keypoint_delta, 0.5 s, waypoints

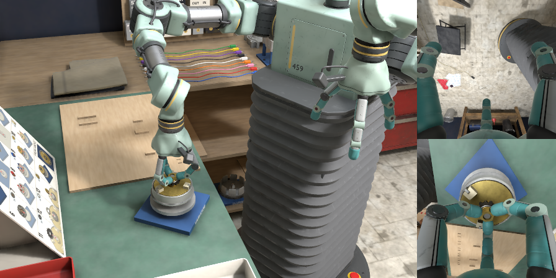R -75 718 928, 0 100 0, -100 0 1, 17, tips 0 -16 133, 17 7 133, -12 10 133. L 287 468 769, 0 100 0, -73 0 68, 142, tips 0 82 147, 71 -41 147, -71 -41 147. Base. Camera 1601, 1 54 84, 100 -2 0

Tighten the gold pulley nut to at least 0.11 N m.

R500500499505500502494500500t500496500i503502500m497501500 L500500500500500500500500500
